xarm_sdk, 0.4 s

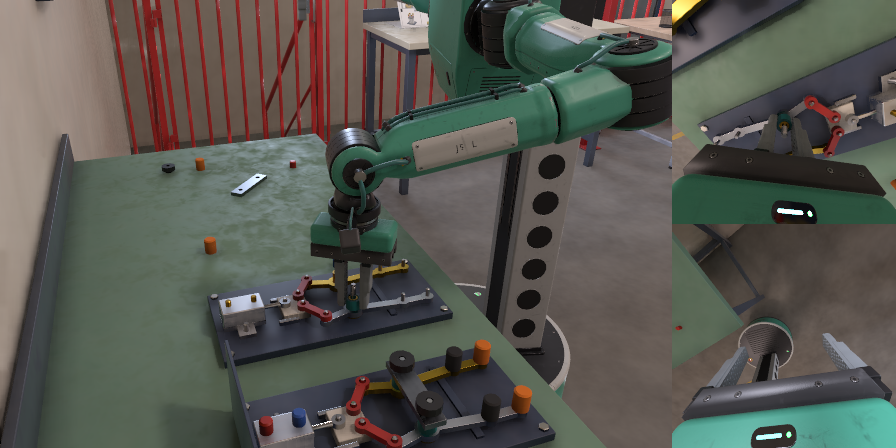R 456 -321 1143, -1 0 -100, -9 -100 0, 110. L 406 684 901, 0 0 -100, 95 -32 0, 21. Base. Camera 471 1393 1397, -5 -88 -47, -100 6 0
right.set_servo_cartesian([456.0, -320.7, 1143.4, -180.0, 0.3, -5.2])
right.set_gripper_position(850)
left.set_servo_cartesian([405.8, 683.6, 901.4, -179.9, 0.0, 71.4])
left.set_gripper_position(161)
base.move(0.0, 0.0, 0.0)

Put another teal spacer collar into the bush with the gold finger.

right.set_servo_cartesian([456.1, -320.6, 1143.4, -179.9, 0.3, -5.2])
left.set_servo_cartesian([405.7, 683.3, 900.0, -179.9, 0.1, 71.4])
left.set_gripper_position(277)
